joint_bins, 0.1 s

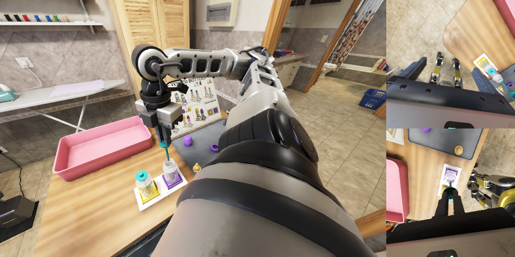R joints -49 99 66 137 -74 96 -32, 283 -289 241, 0 0 -100, -100 4 0, 12. L joints 113 22 -92 97 112 -94 76, 401 43 305, 0 0 -100, 0 -100 0, 110. Torso joints 482. Base. Head -63 39. Camera 79 -77 507, 36 -70 -62, -89 -45 0

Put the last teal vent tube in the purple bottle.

130 127 115 130 119 120 128 1 128 128 128 128 128 128 128 255 128 128 128 128 128 128
